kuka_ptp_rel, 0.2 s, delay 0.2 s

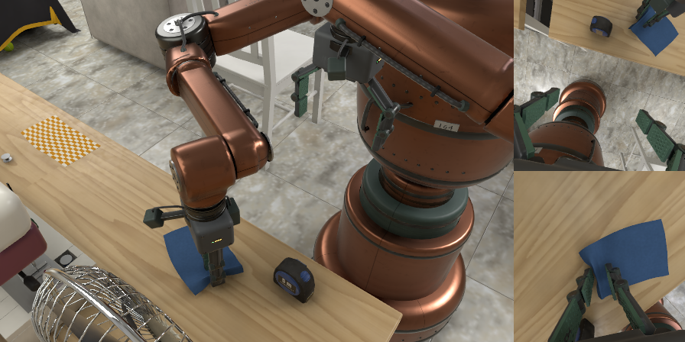R joints 77 48 -63 96 81 -93 92, 671 -164 772, -1 -2 -100, -49 -87 2, 26. L joints 104 29 -58 97 -81 105 -87, 425 -75 984, 0 0 -100, 0 -100 0, 138. Torso joints 257. Camera 971 173 1466, -56 -43 -71, -61 80 -1

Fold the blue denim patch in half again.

R: PTP_REL {A1 -0.16, A2 0.32, A3 0.07, A4 0.32, A5 0.02, A6 0.01, A7 -0.02}
R: GRIP(15.9)
